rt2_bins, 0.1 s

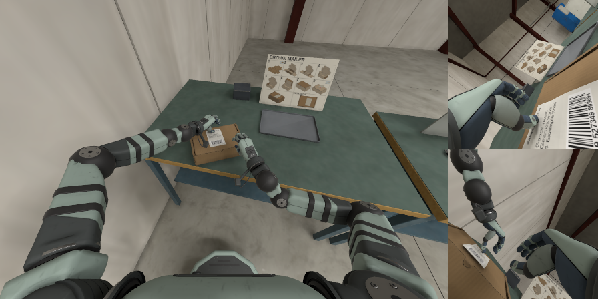R 547 -48 1010, 78 34 -53, 48 22 85, 18, tips 13 24 104, 17 54 105, 3 55 105, -10 55 102. L 700 43 962, 46 -34 -82, -65 49 -57, 32, tips 12 -17 105, 17 -61 106, 3 -61 105, -10 -61 102. Base. Head 0 50. Camera 131 -2 1469, 64 0 -77, 0 -100 0

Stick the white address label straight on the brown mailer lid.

0 128 128 128 129 127 129 197 128 128 128 128 128 128 128 128 128 128 128 128 121 126 130 127 128 128 111 128 128 128 128 128 128 128 128 128 128 128 128 128 128 128 128 128
